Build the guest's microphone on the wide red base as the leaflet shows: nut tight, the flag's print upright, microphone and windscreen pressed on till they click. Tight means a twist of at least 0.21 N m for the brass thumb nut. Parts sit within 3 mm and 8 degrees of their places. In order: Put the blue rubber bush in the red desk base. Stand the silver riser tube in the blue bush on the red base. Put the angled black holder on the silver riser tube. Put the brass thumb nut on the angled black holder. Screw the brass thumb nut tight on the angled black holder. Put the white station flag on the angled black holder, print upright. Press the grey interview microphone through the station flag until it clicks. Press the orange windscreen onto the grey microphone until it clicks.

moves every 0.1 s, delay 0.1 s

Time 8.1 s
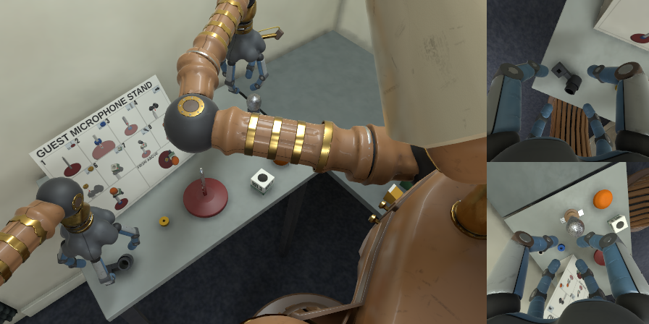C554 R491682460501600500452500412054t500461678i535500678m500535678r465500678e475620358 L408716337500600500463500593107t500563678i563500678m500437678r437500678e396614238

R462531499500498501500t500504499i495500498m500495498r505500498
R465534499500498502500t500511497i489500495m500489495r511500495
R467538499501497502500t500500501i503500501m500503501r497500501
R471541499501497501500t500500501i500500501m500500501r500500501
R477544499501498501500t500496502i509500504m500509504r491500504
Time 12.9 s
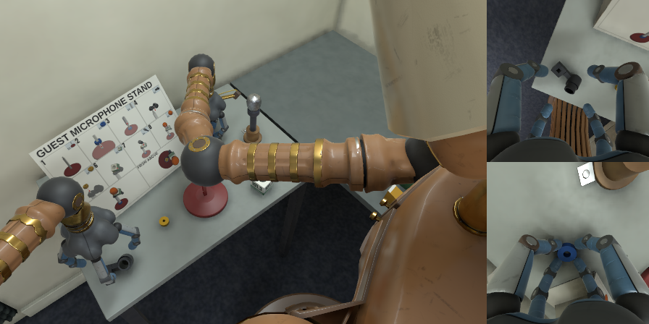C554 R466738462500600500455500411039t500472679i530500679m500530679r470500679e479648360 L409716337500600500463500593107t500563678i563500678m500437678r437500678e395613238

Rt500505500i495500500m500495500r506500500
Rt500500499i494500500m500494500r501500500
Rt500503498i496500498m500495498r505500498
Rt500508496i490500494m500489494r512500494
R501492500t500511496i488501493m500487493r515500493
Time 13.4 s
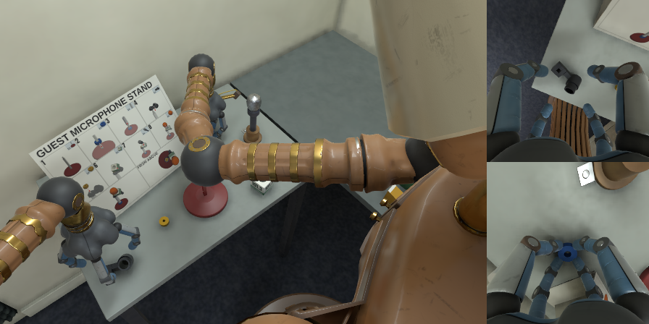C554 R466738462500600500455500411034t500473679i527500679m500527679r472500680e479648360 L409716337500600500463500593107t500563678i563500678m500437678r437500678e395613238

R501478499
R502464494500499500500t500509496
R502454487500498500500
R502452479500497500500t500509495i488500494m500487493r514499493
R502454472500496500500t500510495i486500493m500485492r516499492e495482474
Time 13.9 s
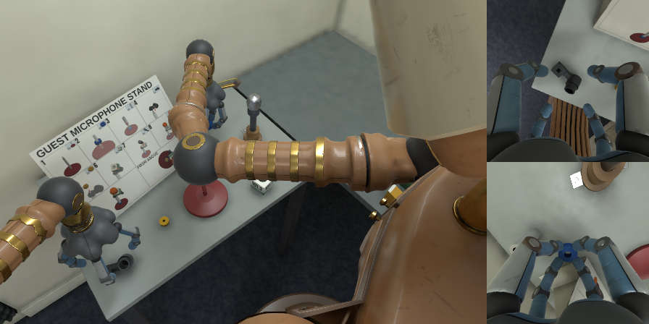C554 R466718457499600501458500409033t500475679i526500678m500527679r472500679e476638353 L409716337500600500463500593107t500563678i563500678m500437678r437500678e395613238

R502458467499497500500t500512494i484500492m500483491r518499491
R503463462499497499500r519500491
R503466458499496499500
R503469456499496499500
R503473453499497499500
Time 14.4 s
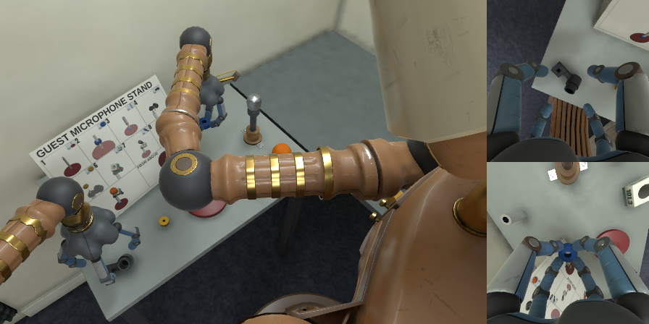C554 R466698435499600501464500407033t500475679i526500678m500527678r473500679e475628331 L409716337500600500463500593107t500563678i563500678m500437678r437500678e395613238

R503475452499497499500
R503477451499496499500
R503479451499496499500
R503482450499497499500e513494457
R503486449499497499500e516498457
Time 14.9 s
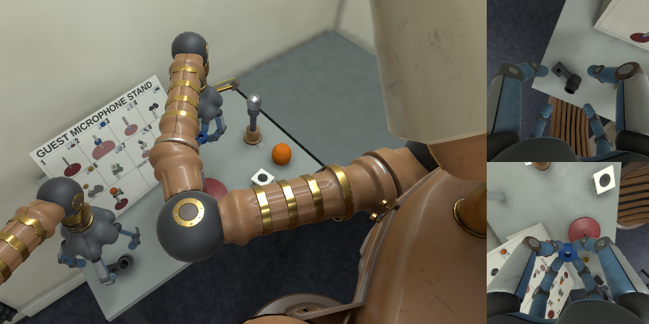C554 R467685405499600501470501404033t500475679i526500678m500527678r473500679e480622304 L409716337500600500463500593107t500563678i563500678m500437678r437500678e395614238

R503495457499497499500r518498491
R503508472499498500500
R502512487499499500500t500510495i487501494m500485493r516498492
R501506496t500511495i486501494r517499492
Rt500512494i485501493m500484492r518499491
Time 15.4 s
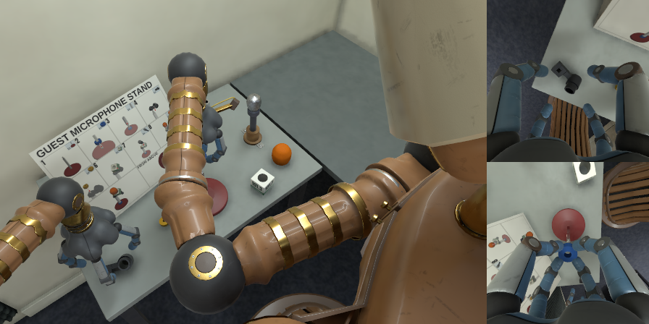C554 R467688394499600500473500404033t500475679i526500678m500527678r473500679e486624292 L409716337500600500463500593107t500563678i563500678m500437678r437500678e395614238

hold
hold
hold
hold
hold
R501509500
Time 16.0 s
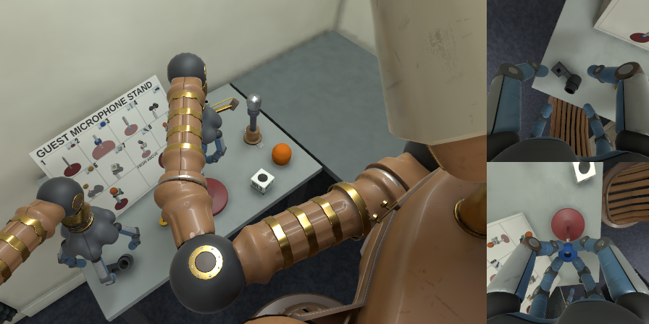C554 R467688394500600500473500404033t500475679i526500678m500527678r473500679e486624292 L409716337500600500463500593107t500563678i563500678m500437678r437500678e395613238

R501518500
R501520500500500499500
R501517500
R501515500
R502515500
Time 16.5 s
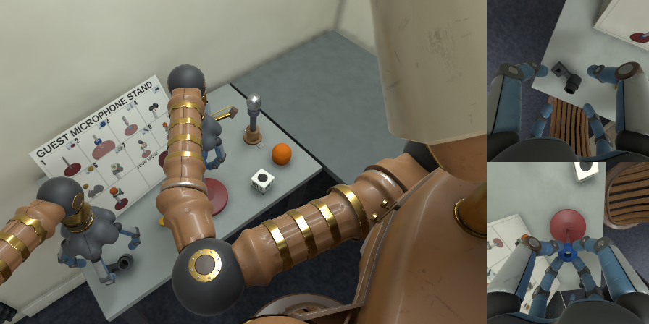C554 R467697394501600500473500404033t500475679i526500678m500527678r473500679e486629292 L409716337500600500463500593107t500563678i563500678m500437678r437500678e395613238

R502514500
R502516500
R502523500
R501530500e502521501
R501535500i484500492m500483492r519499490
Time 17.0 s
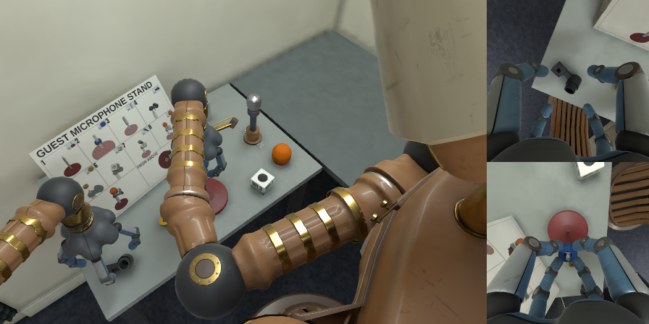C554 R467708394501600500473500404033t500475679i526500678m500527678r473500679e487636292 L409716337500600500463500593107t500563678i563500678m500437678r437500678e395613238

R502537500
R502533500
R501527500
R501519500
R502513499
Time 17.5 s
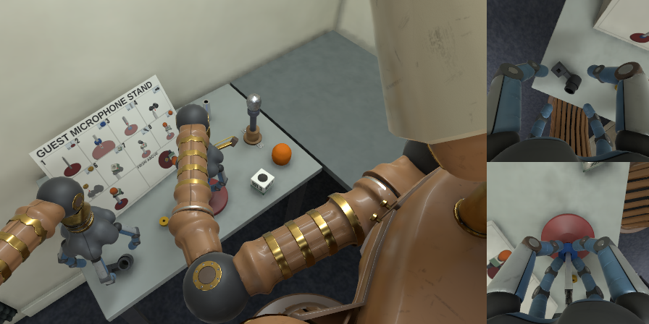C554 R467726394501600500473500404033t500475679i526500678m500527678r473500679e488645293 L409716337500600500463500593107t500563678i563500678m500437678r437500678e395613238

R502506500
R501501500
R501499500
hold
Rt500509495i488500494m500487494r514499493
Rt500503498i496500498m500496498r505500498
R501498500t500499500i501500500m500501500r499500500
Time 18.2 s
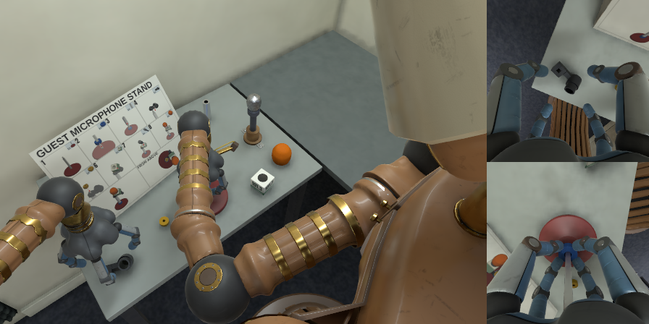C554 R467729394500600500473500404033t500474679i526500678m500527679r472500679e488646293 L409716337500600500463500593107t500563678i563500678m500437678r437500678e395613238

Rt500499500i501500500m500501500r499500500
R501497500t500498500i502500500m500502500r499500500
R502487500t500498500i502500500m500502500r498500500
R502473500t500494500i506500500m500506500r495500500e498490499
R501462500t500491500i509500500m500508500r492500500
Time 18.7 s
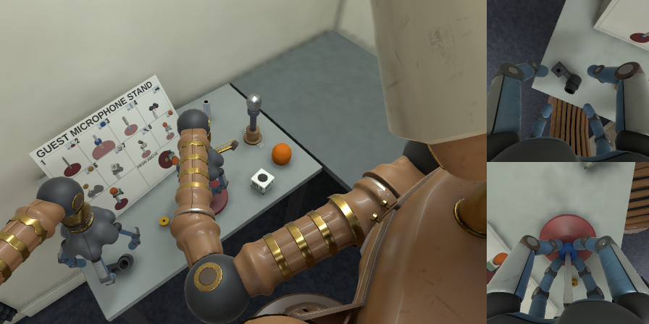C554 R467725394500600500473500404039t500471679i529499679m500530679r470500679e488643292 L409716337500600500463500593107t500563678i563500678m500437678r437500678e395613238

R501456500
R501453500
R502453502
R501456512
R500462524e487484524
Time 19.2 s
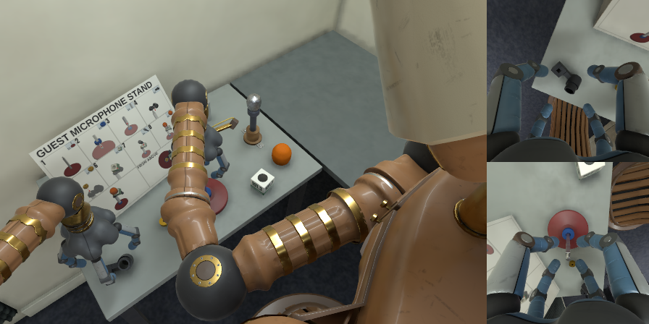C554 R467700395500600500473500404055t500463679i538499679m500537679r462500679e485629293 L409716336500600500463500593107t500563678i563500678m500437678r437500678e395614238

R499474538
R499486548
R499494552
R499499553
R499502552
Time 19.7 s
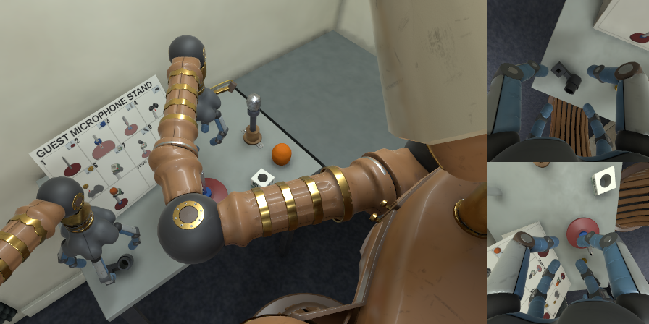C554 R466690419501600499473500404055t500463679i538499679m500537679r462500679e476624319 L409716337500600500463500593107t500563678i563500678m500437678r437500678e395613238

R500504551
R499506551
R499508552
R499509552
R499510551
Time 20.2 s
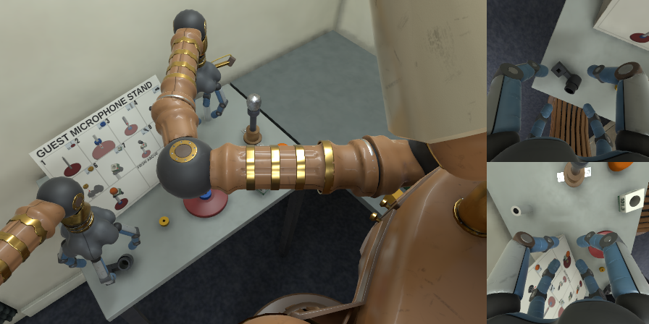C554 R465694451501600499473499404055t500463679i538499679m500537679r462500679e474625347 L409716337500600500463500593107t500563678i563500678m500437678r437500678e395613238

R499512551
R499515550
R499519547501500502500e510513550
R499523542e512517543
R500523529
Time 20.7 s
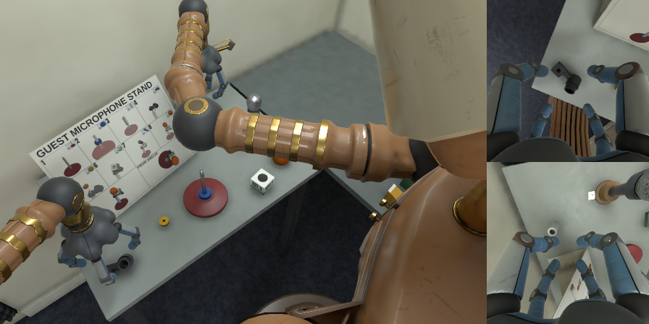C554 R464702475501600499473499404055t500463679i538499679m500537679r462500679e479630375 L409716337500600500463500593107t500563678i563500678m500437678r437500678e395613238

R500520515
R500512505
hold
hold
hold
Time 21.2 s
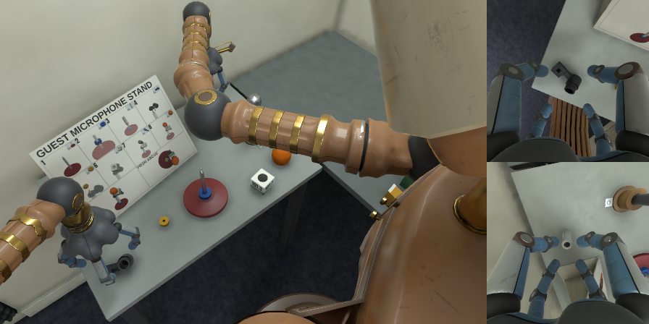C554 R464709481500600500473500404055t500463679i538499679m500537679r462500679e481633378 L409716336500600500463500593107t500563678i563500678m500437678r437500678e395613238

hold
hold
R501510500t500501499i498501499m500497499r504500498
R500521501t500505499i493501498m500493498r508500497
R500526501t500501500i498500500m500498499r503500499
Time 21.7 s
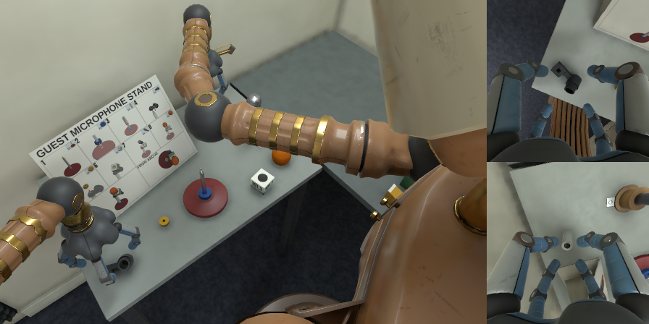C554 R463715482500600500473500404049t500465678i534500678m500534678r467500677e481635379 L409716337500600500463500593107t500563678i563500678m500437678r437500678e395613238

R501525501t500503499i495500498m500495498r505500498
R502520500t500498501i502500501m500503501r497500502
R501513499t500499501
R501506499
hold
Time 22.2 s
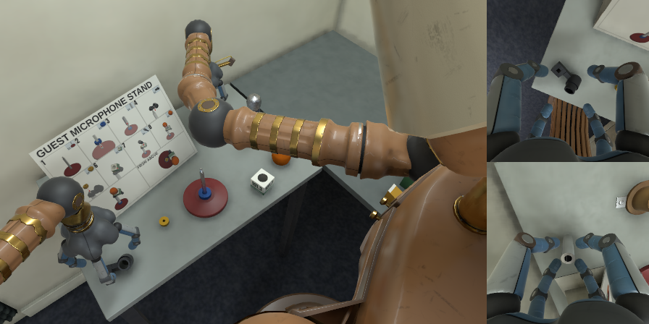C554 R463723482500600500473500404051t500464679i535500678m500535678r465500679e482640380 L409716337500600500463500593107t500563678i563500678m500437678r437500678e395613238

Rr499500500
hold
Rt500503500i498500501m500498501r504500500
Rt500505500i496500501m500496501r506500500
Rt500505500i495500500m500495500
Rt500505500i494500500m500494500r506500500
Rt500505500i494500500m500494500r506500500
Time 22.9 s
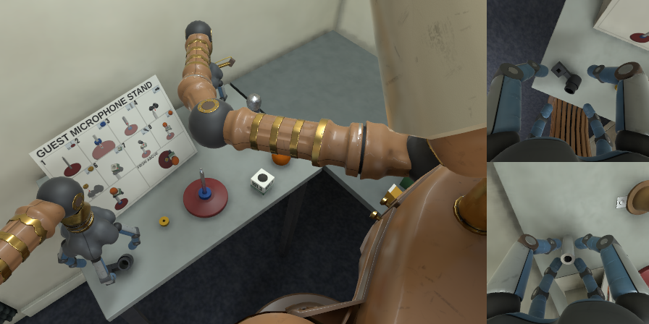C554 R463723482500600500473500404042t500470679i531500679m500531679r470500679e482640380 L409716337500600500463500593107t500563678i563500678m500437678r437500678e395613238

Rt500505500i494500500m500494500r506500500
Rt500505500i494500500m500494500r506500500
Rt500505500i494500500m500494500r506500500
Rt500505500i494500500m500494500r506500500
Rt500505499i493500499m500493499r507500499
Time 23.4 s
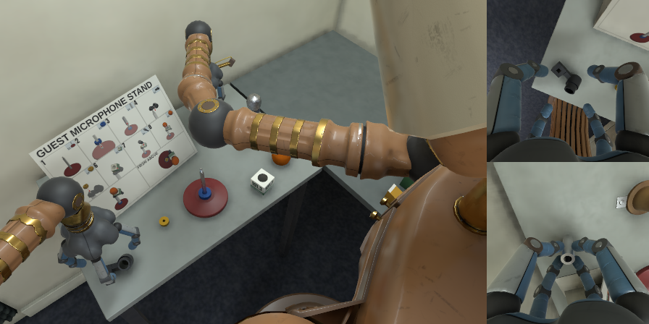C554 R463723482500600500473500404025t500478679i523500680m500523680r478500680e482640380 L409716337500600500463500593107t500563678i563500678m500437678r437500678e395613238

Rt500506500i498500499m500493499r502500499
Rt500503498i494500497m500495497r507500497
Rt500509495i485500492m500487492r515500492
Rt500514491i477500487m500479487r523500487
Rt500515491i476500486m500477487r524500486
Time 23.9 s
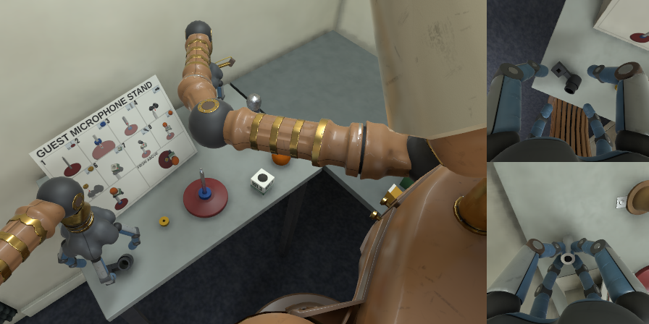C554 R463723482500600500473500404020t500480679i521500679m500520679r480500679e482640380 L409716337500600500463500593107t500563678i563500678m500437678r437500678e395613238

hold
R501498500m499478487
R501497500
R502495499
R502486494
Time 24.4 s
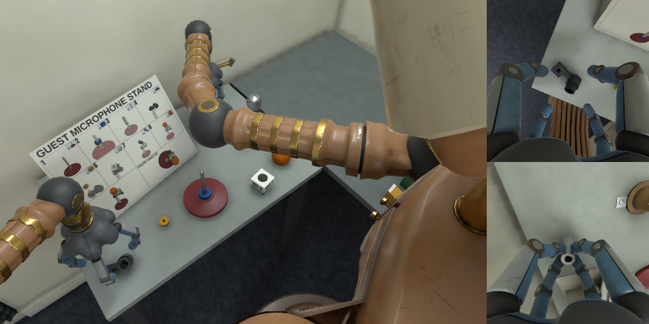C554 R463722482500600500473500404020t500480678i521501679m500520679r481500679e482639379 L409716337500600500463500593107t500563678i563500678m500437678r437500678e395613238

R502475488
R503467476
R503465464
R503466458500499499500
R504468457
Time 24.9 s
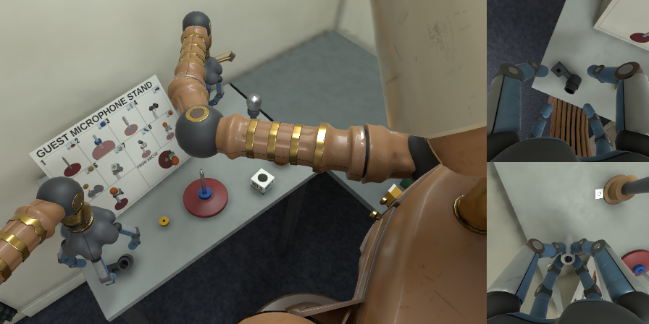C554 R464706466499600501474501404020t500480678i521501679m500520679r481500679e476631362 L409716336500600500463500593107t500563678i563500678m500437678r437500678e395613238

R504470456
R504471456
R504472455i477498486e498490462
R504472455e501491461
R504472454e501491461 Le499503501
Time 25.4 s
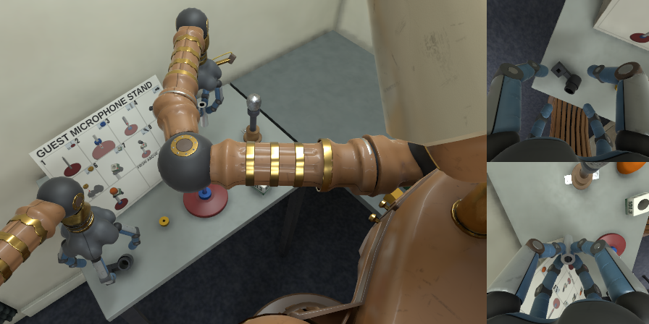C554 R465690441500600501474501403020t500480678i521500679m500520679r480500679e474624337 L409716336500600500463500593107t500563678i563500678m500437678r437500678e395614238

R504471454499499500500
R504475453
R504474454
R504475453
R504477452
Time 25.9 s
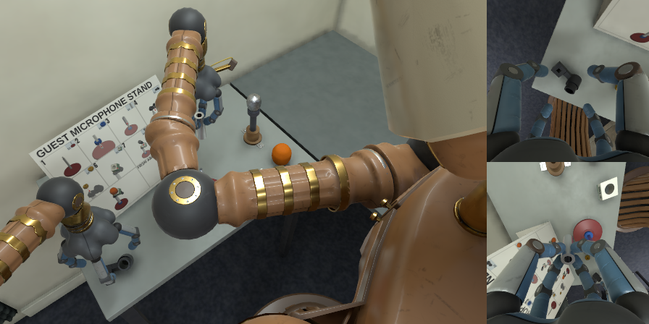C554 R466675415499600501475501403020t500480678i520500679m500520679r480500679e478617312 L409716337500600500463500593107t500563678i563500678m500437678r437500678e395614238

R504481452
R504488453499499499500
R503499465i477498487m498479488r524501486
R502508480
R502508493499500499500
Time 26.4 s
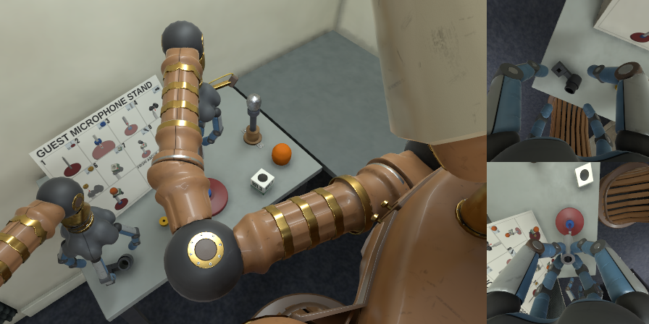C554 R467672394499600501475501403020t500480678i520500679m500520679r480500679e486616292 L409716336500600500463500593107t500563678i563500678m500437678r437500678e395614238

R502503499
hold
hold
hold
hold
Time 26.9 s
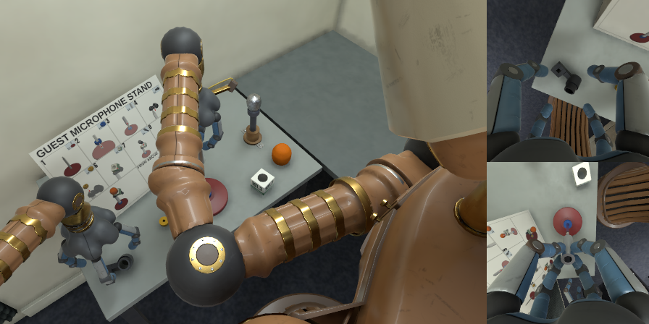C554 R467673394500600500475500403020t500480678i520500679m500520679r480500679e486616292 L409716337500600500463500593107t500563678i563500678m500437678r437500678e395614238

hold
R501509501
R500519501500500501500
R500521500
R501517500e499514501
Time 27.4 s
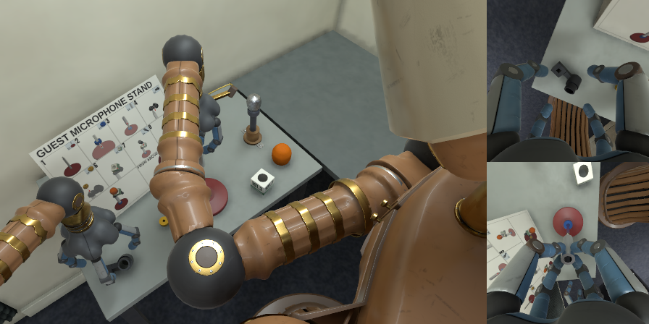C554 R467680394500600500475500403020t500480678i520500679m500520679r480500679e486620292 L409716337500600500463500593107t500563678i563500678m500437678r437500678e395614238

R502515500
R502515500m497479488
R501515500
R501517500
R501526500
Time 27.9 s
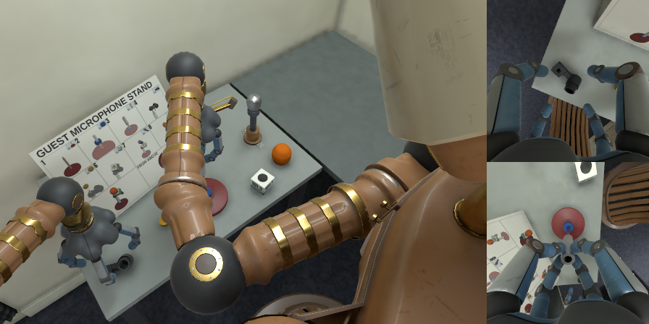C554 R467689394500600500475500403020t500480678i520500679m500520679r480500679e486626292 L409716337500600500463500593107t500563678i563500678m500437678r437500678e395614238

R502534500
R502538500
R502537500
R501530500
R501521500e501515503
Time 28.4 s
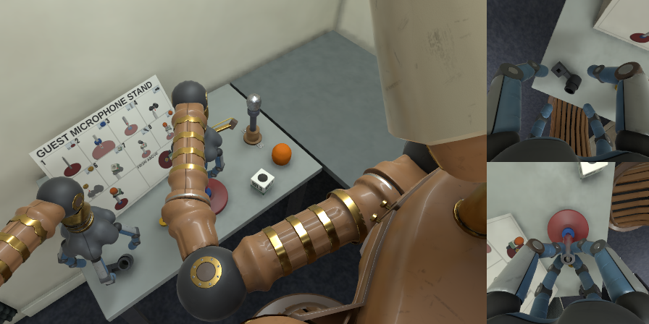C554 R467709394500600500476500403020t500480678i520500679m500520679r480500679e487636292 L409716337500600500463500593107t500563678i563500678m500437678r437500678e395614238

R502514500e501512502
R502510499e501508501
R501505500
R501500500
hold
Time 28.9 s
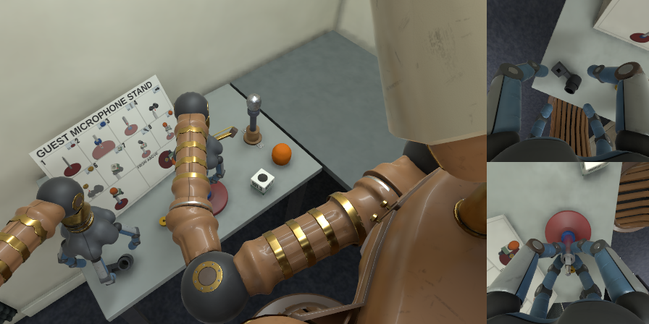C554 R467714394499600500475500403020t500480678i520500679m500520679r480500679e487640292 L409716337500600500463500593107t500563678i563500678m500437678r437500678e395614238

hold
Rt500511494i483498491m497484491r519500489 L501510500
Rt500504498i494499497m499494497r507500497 L500521500499499501500
R501499500t500499500i501500500m500501500r499500500 L500526501
R501497501t500499500i501500500m500501500r499500500 L501527501
R502486500t500498500i501500500m500502500r498500500 L502527500
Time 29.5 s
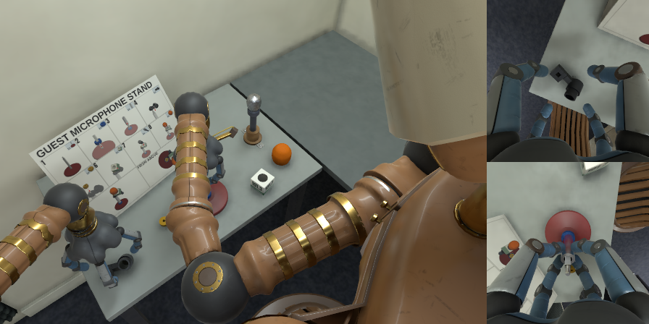C554 R467714394499600500475500403023t500478679i522500679m500521679r479500680e487639292 L408726337500600499462501593107t500563678i563500678m500437678r437500678e395621241

R502473500t500498499i502500499m500502499r498500499 L501525499
R502464500t500495499i505500499m500506499r493500499 L502519499501500500500
R503460501t500489500i511500500m500511500r488500500 L502513500
R509466502t500485501i515500500m500515501r484500500 L501506500
R518476504499501500500t500482501i517500500m500518501r483500500e497492504 L501501500
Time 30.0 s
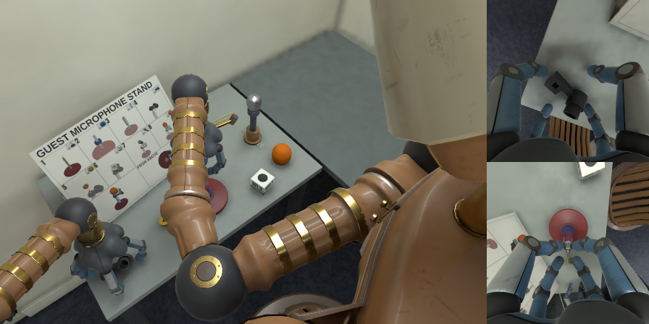C554 R467697394499600500475500403040t500470678i529500679m500529678r470500679e486629291 L409737337500600500462500593107t500563678i563500678m500437678r437500678e395627242

R531483509499503500500t500488500i513500500r487500500e495495509
R543485513500504500500
R549487514500505500500
R551488514500506499500
R551491514499506499500
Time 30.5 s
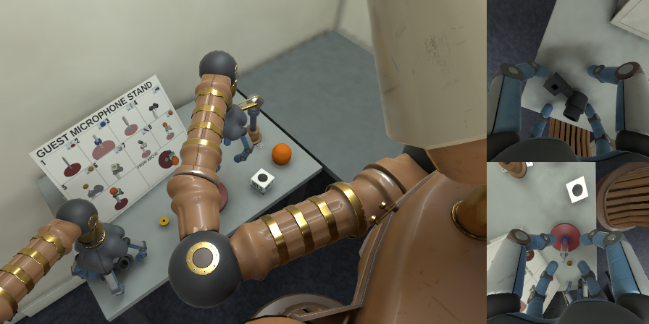C554 R491687400498600500467500405070t500455679i545500679m500544679r455500679e483625297 L408737337500600500462500593107t500563678i563500678m500437678r437500678e395627241

R551491514499506499500
R551491514500506499500e490497528
R551492514500506499500e489500530 Le500500502
R551493514500506499500
R551493515500506499500
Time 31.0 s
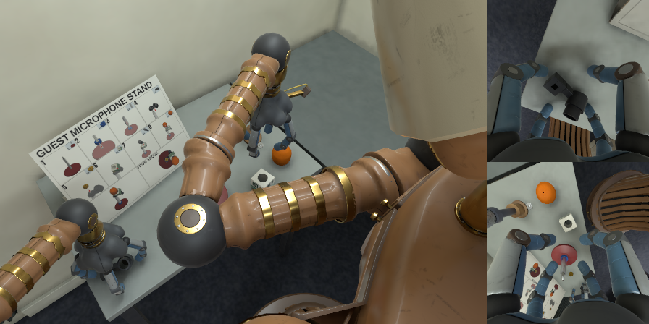C554 R516683407498600500458499409070t500455679i545500679m500545679r455500679e477621314 L408737337500600500462500593107t500563678i563500678m500437678r437500678e395627241

R551492515500506499500
R552493514500506499500
R552494514500506499500
R551494515500506499500
R551493515500506498500
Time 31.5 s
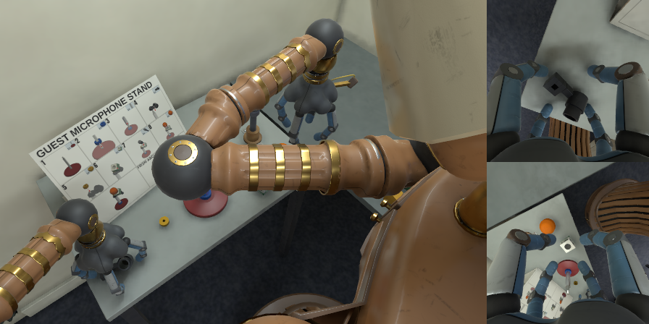C554 R544679414498600500448499415070t500455679i545500679m500545679r455500679e474615344 L408737337500600500462500593107t500563678i563500678m500437678r437500678e395627241

R552493515500506499500
R552494515500505499500
R552494515500505499500e514493564
R552494514500506499500e518494563
R552494514500506499500e523493562
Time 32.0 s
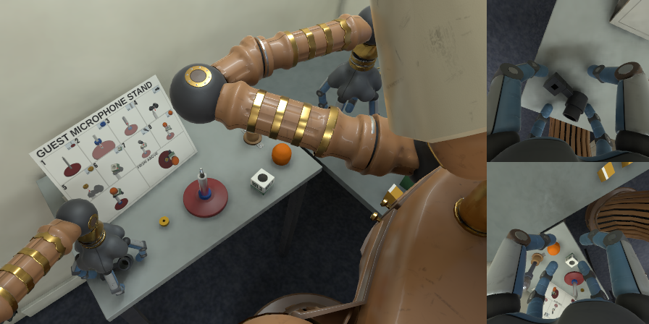C554 R572676422499600500439499421070t500455679i545500679m500545679r455500679e482608381 L408737337500600500462500593107t500563678i563500678m500437678r437500678e395627241

R551495515501506499500
R551495514500506499500
R551495514500506499500
R552495514501506499500
R552496514500506499500
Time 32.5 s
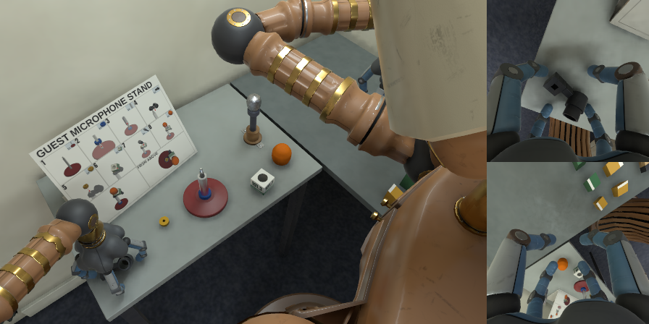C554 R603672430499600500429499429070t500455679i545500679m500545679r455500679e503602414 L408737337500600500462500593107t500563678i563500678m500437678r437500678e395627241

R551496514500506499500
R550496513501505499500e541499537
R550496513501505499500e542501534
R551497513501506499500e543501531
R551498513501506499500e544502528
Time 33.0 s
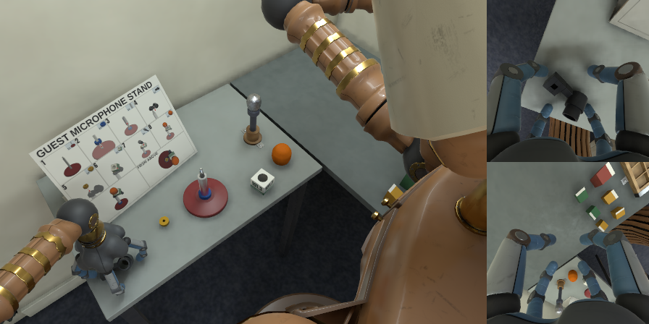C554 R629671437499600500423499436070t500455679i545500679m500545679r455500679e530599436 L409737337500600500462500593107t500563678i563500678m500437678r437500678e395627241

R551499513500506499500
R550501514500506499500
R549504513501506499500
R546507512501505499500
R534510508501504499500
